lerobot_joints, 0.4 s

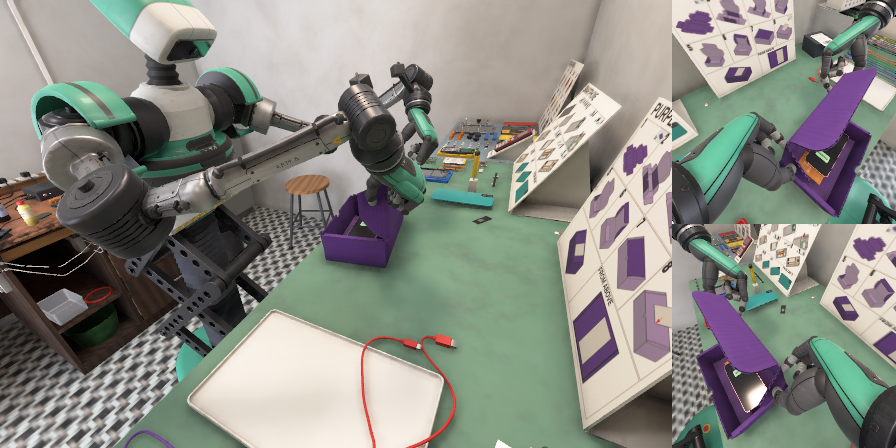R joints 83 32 -59 70 97 -80 14, 580 -74 155, -46 35 -82, 81 55 -22, 13, tips 14 27 123, 16 66 124, 6 43 70, -10 40 62, -21 40 56. L joints 67 23 -23 71 72 -99 9, 579 129 155, -45 -37 -81, -82 53 22, 14, tips 14 -26 124, 16 -67 125, 6 -43 70, -10 -40 63, -21 -40 56. Torso joints 229. Base. Camera 696 -570 395, -35 80 -49, 93 36 -8
{"right_j1.pos": 83.4, "right_j2.pos": 32.0, "right_j3.pos": -58.8, "right_j4.pos": 70.5, "right_j5.pos": 97.1, "right_j6.pos": -79.8, "right_j7.pos": 14.1, "right_grip.pos": 14, "right_thumb_x.pos": 14.5, "right_thumb_y.pos": 26.5, "right_thumb_z.pos": 123.0, "right_index_x.pos": 15.7, "right_index_y.pos": 66.3, "right_index_z.pos": 124.2, "right_middle_x.pos": 6.2, "right_middle_y.pos": 43.3, "right_middle_z.pos": 69.7, "right_ring_x.pos": -9.8, "right_ring_y.pos": 40.4, "right_ring_z.pos": 61.9, "right_little_x.pos": -20.9, "right_little_y.pos": 39.6, "right_little_z.pos": 55.8, "left_j1.pos": 67.1, "left_j2.pos": 23.0, "left_j3.pos": -23.3, "left_j4.pos": 71.5, "left_j5.pos": 72.0, "left_j6.pos": -99.3, "left_j7.pos": 9.5, "left_grip.pos": 15, "left_thumb_x.pos": 14.2, "left_thumb_y.pos": -25.5, "left_thumb_z.pos": 123.5, "left_index_x.pos": 15.7, "left_index_y.pos": -66.5, "left_index_z.pos": 124.6, "left_middle_x.pos": 6.5, "left_middle_y.pos": -43.2, "left_middle_z.pos": 70.1, "left_ring_x.pos": -9.5, "left_ring_y.pos": -40.1, "left_ring_z.pos": 62.5, "left_little_x.pos": -20.8, "left_little_y.pos": -39.6, "left_little_z.pos": 56.1, "t1.pos": 229.2, "forward.pos": 0.0, "left.pos": 0.0, "turn_left.pos": 0.0}

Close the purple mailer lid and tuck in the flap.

{"right_j1.pos": 74.2, "right_j2.pos": 43.2, "right_j3.pos": -55.5, "right_j4.pos": 89.6, "right_j5.pos": 93.3, "right_j6.pos": -64.1, "right_j7.pos": 32.1, "right_grip.pos": 19, "right_thumb_x.pos": 15.3, "right_thumb_y.pos": 23.2, "right_thumb_z.pos": 124.3, "right_index_x.pos": 15.7, "right_index_y.pos": 70.7, "right_index_z.pos": 125.6, "right_middle_x.pos": 6.2, "right_middle_y.pos": 43.4, "right_middle_z.pos": 71.0, "right_ring_x.pos": -9.8, "right_ring_y.pos": 40.4, "right_ring_z.pos": 63.3, "right_little_x.pos": -20.9, "right_little_y.pos": 39.9, "right_little_z.pos": 57.3, "left_j1.pos": 53.5, "left_j2.pos": 27.9, "left_j3.pos": -16.8, "left_j4.pos": 88.9, "left_j5.pos": 72.1, "left_j6.pos": -88.7, "left_j7.pos": 23.7, "left_grip.pos": 20, "left_thumb_x.pos": 14.8, "left_thumb_y.pos": -22.5, "left_thumb_z.pos": 124.7, "left_index_x.pos": 14.7, "left_index_y.pos": -70.8, "left_index_z.pos": 125.7, "left_middle_x.pos": 6.5, "left_middle_y.pos": -44.2, "left_middle_z.pos": 73.1, "left_ring_x.pos": -10.5, "left_ring_y.pos": -41.0, "left_ring_z.pos": 65.5, "left_little_x.pos": -21.1, "left_little_y.pos": -38.6, "left_little_z.pos": 59.2, "t1.pos": 228.9, "forward.pos": 0.0, "left.pos": 0.0, "turn_left.pos": 0.0}
